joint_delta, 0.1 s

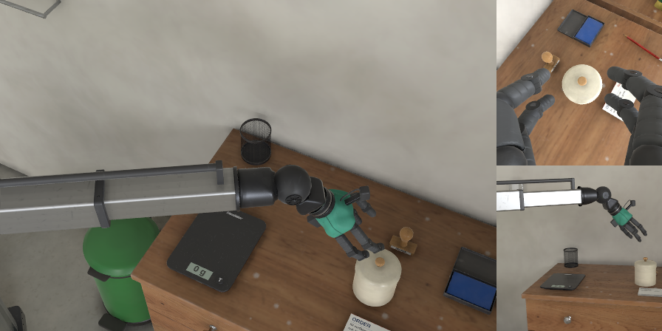R joints -77 218 218 0 -49 90, 294 1050 234, 15 64 -75, 97 -22 0, 65, tips 18 -41 147, 18 40 147, -18 40 147, -18 -40 147. Torso joints 888. Camera 968 603 1438, -60 17 -78, 30 95 -2

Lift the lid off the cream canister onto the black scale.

R500498498500511500501t500500500i500500500m500500500r500500500 T472
